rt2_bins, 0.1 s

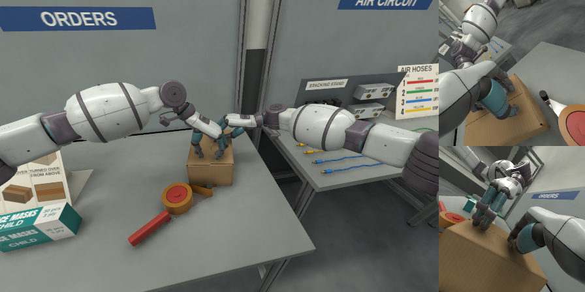R 832 -2 139, 2 62 -78, 1 78 62, 0, tips 19 61 150, 28 70 155, 5 63 154. L 728 38 144, 0 1 -100, 2 100 1, 39, tips 21 -28 153, 29 -87 154, 6 -88 154. Base. Head 0 38. Camera 236 0 567, 79 0 -61, 0 -100 0

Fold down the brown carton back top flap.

0 128 127 130 128 128 128 255 128 128 128 128 128 128 128 128 128 128 128 128 128 129 128 172 128 128 128 128 128 128 128 128 128 128 128 128 128 128
